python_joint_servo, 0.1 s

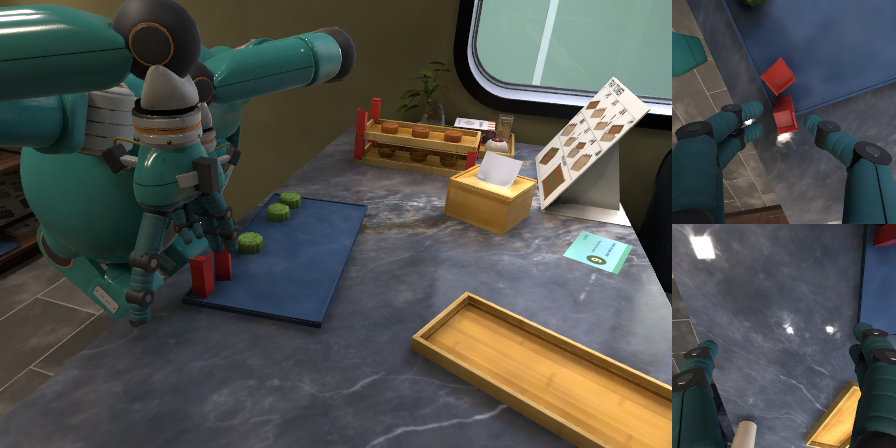R joints 117 121 -67 120 -67 97 120, 382 -419 187, 0 0 -100, 0 100 0, 126, tips 0 -75 146, 12 74 147, -12 74 147. L joints 143 3 -77 87 -77 86 97, 270 -226 105, 0 1 -100, 95 -30 0, 39, tips 0 28 146, 12 -28 147, -12 -28 146. Torso joints 278. Base. Camera 668 -775 472, -28 84 -46, 94 33 4
right.servo_j([2.038, 2.105, -1.173, 2.099, -1.176, 1.688, 2.097])
right.gripper.move(0.126)
right.move_thumb(0.000, -0.075, 0.146)
right.move_index(0.012, 0.074, 0.147)
right.move_middle(-0.012, 0.074, 0.147)
left.servo_j([2.488, 0.044, -1.336, 1.521, -1.348, 1.501, 1.700])
left.gripper.move(0.039)
left.move_thumb(0.000, 0.028, 0.146)
left.move_index(0.012, -0.028, 0.147)
left.move_middle(-0.012, -0.028, 0.146)
torso.move(0.278)
base.move(0.000, 0.000, 0.000)

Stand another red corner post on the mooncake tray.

left.servo_j([2.497, 0.029, -1.340, 1.494, -1.338, 1.489, 1.827])
left.move_thumb(0.000, 0.028, 0.145)
left.move_middle(-0.012, -0.027, 0.147)
